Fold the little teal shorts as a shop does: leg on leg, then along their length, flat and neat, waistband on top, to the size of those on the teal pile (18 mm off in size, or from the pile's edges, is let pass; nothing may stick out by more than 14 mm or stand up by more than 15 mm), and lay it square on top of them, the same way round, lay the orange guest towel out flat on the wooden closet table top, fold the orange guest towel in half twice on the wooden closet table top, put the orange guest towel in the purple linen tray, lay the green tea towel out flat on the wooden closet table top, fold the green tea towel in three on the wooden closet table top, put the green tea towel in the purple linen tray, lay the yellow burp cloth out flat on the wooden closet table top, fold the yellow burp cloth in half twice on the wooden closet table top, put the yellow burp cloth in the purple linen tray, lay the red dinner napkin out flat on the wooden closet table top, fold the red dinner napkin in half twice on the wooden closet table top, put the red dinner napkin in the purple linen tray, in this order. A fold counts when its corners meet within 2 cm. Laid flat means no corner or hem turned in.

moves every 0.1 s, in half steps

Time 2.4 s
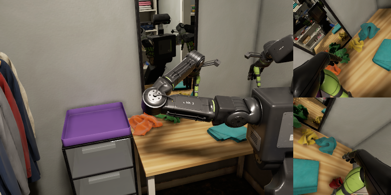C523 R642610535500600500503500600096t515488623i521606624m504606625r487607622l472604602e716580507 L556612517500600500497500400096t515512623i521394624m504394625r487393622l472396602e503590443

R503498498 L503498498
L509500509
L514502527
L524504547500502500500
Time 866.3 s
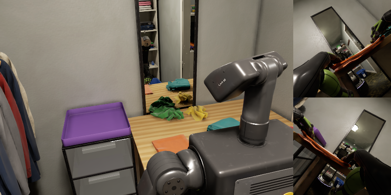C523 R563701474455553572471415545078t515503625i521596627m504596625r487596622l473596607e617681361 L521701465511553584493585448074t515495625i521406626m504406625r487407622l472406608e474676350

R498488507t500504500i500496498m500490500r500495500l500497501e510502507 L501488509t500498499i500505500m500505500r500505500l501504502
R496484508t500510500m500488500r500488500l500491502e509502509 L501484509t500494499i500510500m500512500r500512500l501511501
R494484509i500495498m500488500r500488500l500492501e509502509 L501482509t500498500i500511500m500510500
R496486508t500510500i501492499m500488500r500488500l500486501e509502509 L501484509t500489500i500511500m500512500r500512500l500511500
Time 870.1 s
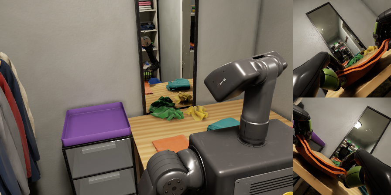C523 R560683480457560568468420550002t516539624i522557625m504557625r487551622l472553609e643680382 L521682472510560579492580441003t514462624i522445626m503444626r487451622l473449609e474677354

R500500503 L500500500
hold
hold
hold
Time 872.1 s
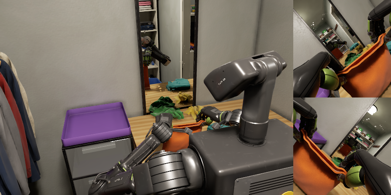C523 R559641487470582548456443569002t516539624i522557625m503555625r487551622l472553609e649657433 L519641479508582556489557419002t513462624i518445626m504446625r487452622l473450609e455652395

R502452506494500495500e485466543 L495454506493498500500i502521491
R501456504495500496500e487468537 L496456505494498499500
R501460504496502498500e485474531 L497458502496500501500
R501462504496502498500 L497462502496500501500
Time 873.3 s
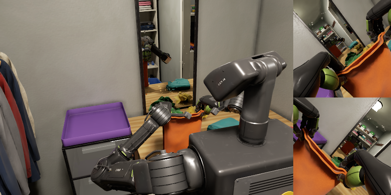C523 R558630489473586543453449572002t516539624i522557625m503555625r487551622l472553609e643648444 L518630481507586551488551415002t514462624i520445626m504445625r487452622l473451609e456644406

R499508518 L495506516
R497510520501502502500 L494510519
R497512520 L494512522e498502497
R498514521 L494514522
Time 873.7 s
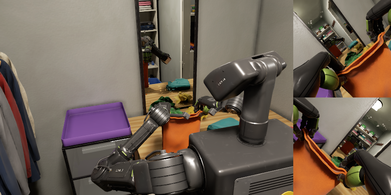C523 R557633493473586543454449572002t516539624i522557625m503555625r487551622l472553609e643649444 L518632485507586551488551415002t514462624i520445626m504445625r487452622l473451609e456644405

R498518524 L492516523
R498520524 L494520522
R498520524 L494520522
R498520524 L494520522
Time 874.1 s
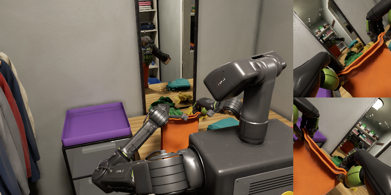C523 R556637498472586543454449572002t516539624i522557625m503555625r487551622l472553609e643651443 L517637490507586551488551415002t514462624i520445626m504445625r487452622l473451609e456645405

R497520522 L493520525
R497522522 L493522525504500499500
R496522525504500502500 L494522522
R496522525 L491524521
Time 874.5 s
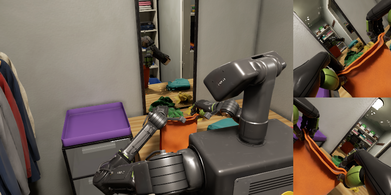C523 R555642503472585544454448572002t516539624i522557625m503555625r487551622l472553609e642652442 L516641495507585552488552416002t514462624i520445626m504445625r487452622l473451609e457648404

R496524525502502503500 L492524523502498499500
R496526525502502503500 L493526525504498499500
R497528527 L492528526
R497528527 L492528523
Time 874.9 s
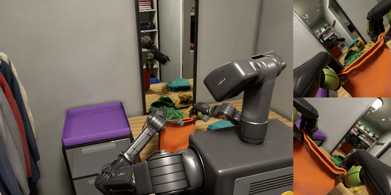C523 R554648508471585545455447571002t516539624i522557625m503555625r487551622l472553609e641654440 L514647500507584553488554416002t514462624i520445626m504445625r487452622l473451609e459650403

R498524521503500500500 L494522519
R499518516 L495518514
R500510507 L496510508
R501502502501502502500
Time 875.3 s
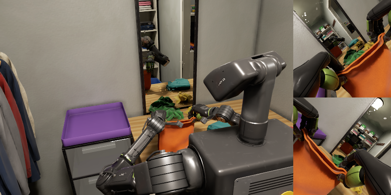C523 R554651511471584545454446571002t516539624i522557625m503555625r487551622l472553609e641655440 L514651503507584553488554416002t514462624i520445626m504445625r487452622l473451609e460651403

hold
hold
L499500498502500499500
hold
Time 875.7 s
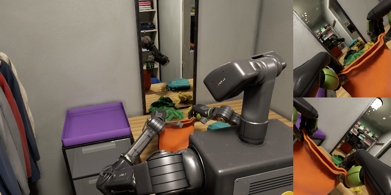C523 R554651511471584546455446571002t516539624i522557625m503555625r487551622l472553609e640656440 L514651503508584554488554417002t514462624i520445626m504445625r487452622l473451609e460651403

hold
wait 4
R501492502 L497490500
R500486503499500498500 L497484502498498501500
R499478506 L496478505497498502500
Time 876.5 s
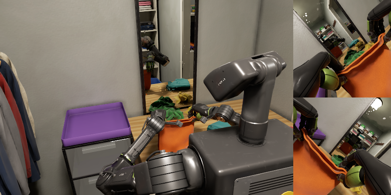C523 R553650511471584546455446571002t516539624i522557625m503555625r487551622l472553609e640655440 L514649503507584554489554417002t514462624i520445626m504445625r487452622l473451609e460651404

R499476508496500498500 L496476508496500501500
R500476510496500498500 L496476508496500501500
R500482510496500498500 L496478508496500501500
R500488510 L497484510
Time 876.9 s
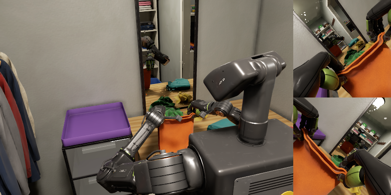C523 R553646514472586543454449572002t516539624i522557625m503555625r487551622l472553609e638652444 L513645505507586551488551415002t514462624i520445626m504445625r487452622l473451609e460647407

R500492510499500498500 L495490511497500500500
R498496511 L495496511
R498498511 L495498511
R499498513 L495498511
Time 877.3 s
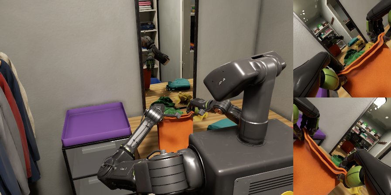C523 R552645516473586542453450573002t516539624i522557625m503555625r487551622l472553609e637650445 L512645508507587549488550414002t514462624i520445626m504445625r487452622l473451609e461646409

R499498513500502500500 L495496511
R499498513 L497496512e500490507
R499498513 L495496514
R499498513 L495498514
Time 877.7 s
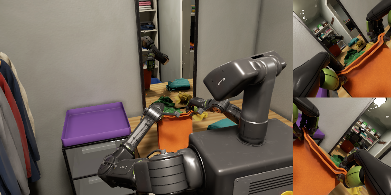C523 R551645519473587542454450573002t516539624i522557625m503555625r487551622l472553609e635649447 L512645511507587549488550414002t514462624i520445626m504445625r487452622l473451609e461644411

R501500512 L497500512503498500500
R501504512503500500500 L495504511
R501508512504500502500 L495508511503500500500
R501514512504500502500 L497512510504500499500
